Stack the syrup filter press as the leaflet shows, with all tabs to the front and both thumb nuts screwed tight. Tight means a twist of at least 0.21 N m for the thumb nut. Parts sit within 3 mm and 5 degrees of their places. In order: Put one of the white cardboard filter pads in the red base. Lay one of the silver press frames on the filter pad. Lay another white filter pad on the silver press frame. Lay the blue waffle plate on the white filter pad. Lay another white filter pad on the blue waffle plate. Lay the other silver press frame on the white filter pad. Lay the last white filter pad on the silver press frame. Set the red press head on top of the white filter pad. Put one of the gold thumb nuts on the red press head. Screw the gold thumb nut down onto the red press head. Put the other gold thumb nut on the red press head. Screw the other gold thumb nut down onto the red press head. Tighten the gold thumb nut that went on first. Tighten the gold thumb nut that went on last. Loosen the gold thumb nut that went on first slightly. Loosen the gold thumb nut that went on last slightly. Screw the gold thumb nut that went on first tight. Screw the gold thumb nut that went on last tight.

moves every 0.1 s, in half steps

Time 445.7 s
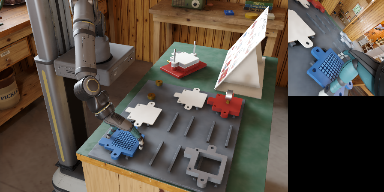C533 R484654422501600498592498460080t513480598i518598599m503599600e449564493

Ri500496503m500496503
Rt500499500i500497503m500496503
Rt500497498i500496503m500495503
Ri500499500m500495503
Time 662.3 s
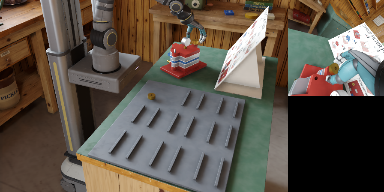C533 R561629571498600498597502526045t513511604i517568605m503568605e462558569

R500496500503410499500
R502496501503408499500e570520539
R500498500501408498500
R501500498501408498500
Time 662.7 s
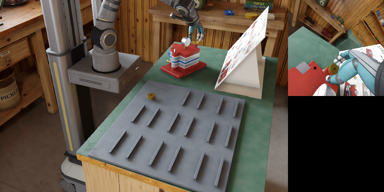C533 R560628571500600498570502572045t513511604i517568605m503568605e472561575

R499500497503408499500
R499502497502408501500
R499502497502408501500
R499502497500408500500e577550494
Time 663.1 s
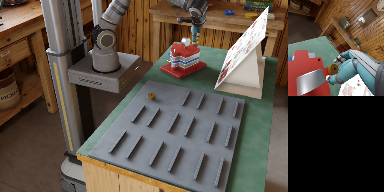C533 R560628571501600498529501596045t513511604i517568605m503568605e486567575

R500500496502412501500
R500500496502418501500
R498500495499430502500
R498502495500446500500
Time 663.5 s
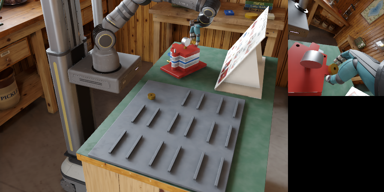C533 R560628570501600499475501597045t513511604i517568605m503568605e497576574

R497500497500462500500
R499500497500478500500
hold
hold
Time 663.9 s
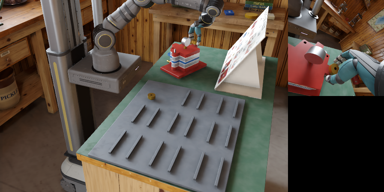C533 R560628570502600499462501593045t513511604i517568605m503568605e500579573

hold
Rt500504500i500496500m500496500
Rt500505500i500495500m500495500
Ri500495500m500495500
Rt500504500i500495500m500495500
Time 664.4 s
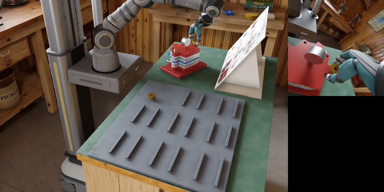C533 R560628570502600499463501593037t513514604i517564605m503564605e500579573

Rt500504500i500495500m500495500
Rt500504500i500496500m500495500
Rt500504500i500496500m500495500
Rt500504500i500496500m500499500
Rt500499500i500496500
Rt500504499i500498499m500497499
Rt501512497i500493498m501494498
Rt501515497i500492498m501493498
R499500497502502501500t501514497
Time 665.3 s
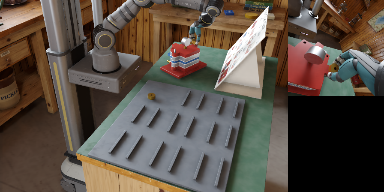C533 R560628570502600499463501593025t513520604i518558605m503558605e500579573

R499498497500510500500i500492498
R498498499500522500500
R498498499500536500500t501514497i499491498m500493498
R498498499500548500500t502513497i499492498e471474511
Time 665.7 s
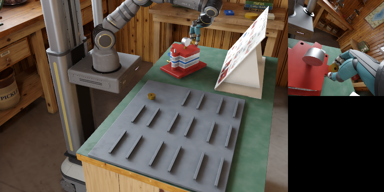C533 R560628570501600499473501596025t512520604i518557605m504558605e498577573

R500500500500560500500m500494498
R500500500500568500500
R500500500500572500500
R499498502500574500500
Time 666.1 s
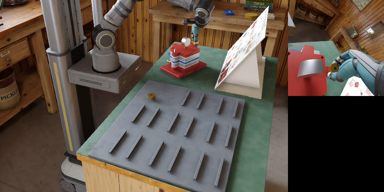C533 R560628570501600499510501599024t513520604i518557605m503557605e491571575

R499498502500574500500
R499498502501574498500t502514496e437464509
R499498502501574498500t502516495i500490497m500494498
R499500502500574500500t503519495i500489497m500493498
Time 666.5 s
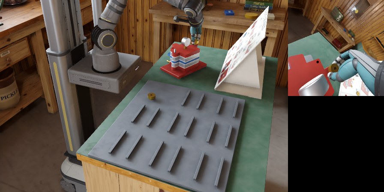C533 R560628571501600498552501585024t513520604i518557605m503557605e480564576

R500498500500574500500t503520494
R502498501500574500500i499489497
R502498501500572500500
R502498501500572500500m501492497
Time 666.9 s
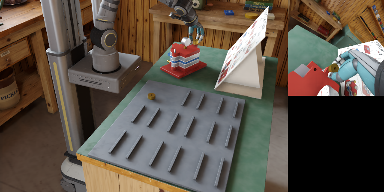C533 R561628571499600498584501555024t513521604i518557605m503557605e469560574

R500500500500574500500
R500500500498574499500
R502500501498574499500
R504500500498572499500
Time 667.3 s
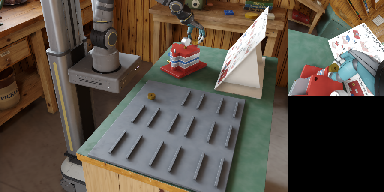C533 R561629571498600499599502514024t513521604i518557605m503558605e461558569

R504498500501574498500
R504498500499574497500
R502498501498574499500
R502498501498574499500
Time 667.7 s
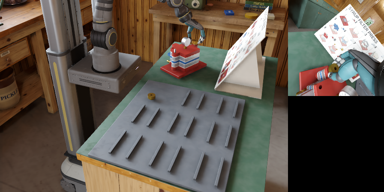C533 R561629571499600500596501471024t513521604i518557605m503557605e461558569

R503498499498576499500
R503498499498576499500e527512569
R503498499497576501500t505519494i499488496
R503498499497574501500
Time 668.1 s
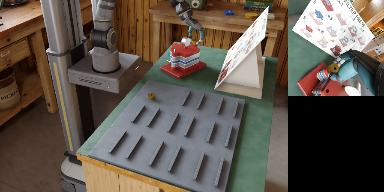C533 R562629570499600500574501433024t513521604i518557605m503557605e465560579

R503498497499574502500
R503496497500574500500
R503496497500574500500
R503498497497574501500
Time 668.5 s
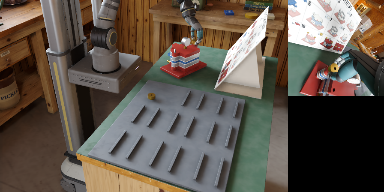C533 R562628570499600501538502408024t514521604i517557605m503557605e472565591

R503498499497568501500
R503498499499558502500
R503498499500546500500
R503498499500532500500
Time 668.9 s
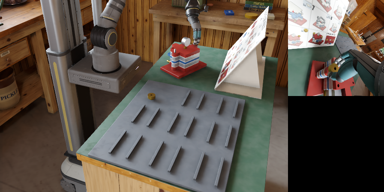C533 R562629570499600501503501400024t514521604i517557605m503557605e480571597

R503498499500518500500
Rt502519495m500493498
R503498499499502502500
hold
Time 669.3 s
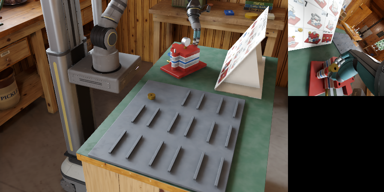C533 R562628570499600501495501400024t514521604i517557605m503557605e481573598

hold
Rt502512497i500492498m501495499
Rt501503500i500498500m500499500
Rt500499500i500501500m500501500
Rt500499500i500501500m500501500
Rt500498500i500502500m500502500
Rt500498500i500502500m500502500
Rt500493500i500507500m500507499
